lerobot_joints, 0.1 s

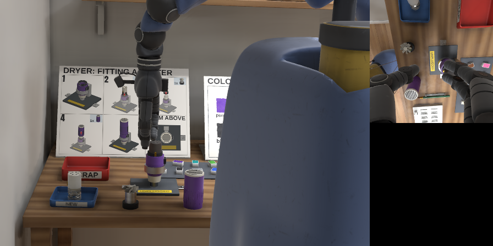R joints 139 -2 -125 109 -42 34 -138, 623 168 163, 4 0 -100, 93 -36 4, 50, tips 0 -37 176, 15 35 178, -15 35 178. Torso joints 529. Camera -844 617 584, 91 -34 -24, -34 -94 4
{"j1.pos": 139.1, "j2.pos": -1.7, "j3.pos": -124.7, "j4.pos": 109.2, "j5.pos": -41.7, "j6.pos": 33.7, "j7.pos": -138.1, "grip.pos": 33, "thumb_x.pos": 0.0, "thumb_y.pos": -37.2, "thumb_z.pos": 176.5, "index_x.pos": 15.2, "index_y.pos": 35.5, "index_z.pos": 177.9, "middle_x.pos": -15.2, "middle_y.pos": 35.0, "middle_z.pos": 178.2, "t1.pos": 529.5}

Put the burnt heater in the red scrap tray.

{"j1.pos": 138.9, "j2.pos": -0.2, "j3.pos": -127.6, "j4.pos": 107.0, "j5.pos": -41.7, "j6.pos": 35.5, "j7.pos": -142.0, "grip.pos": 33, "thumb_x.pos": 0.0, "thumb_y.pos": -37.5, "thumb_z.pos": 176.4, "index_x.pos": 15.2, "index_y.pos": 35.7, "index_z.pos": 177.9, "middle_x.pos": -15.2, "middle_y.pos": 34.8, "middle_z.pos": 178.2, "t1.pos": 529.1}
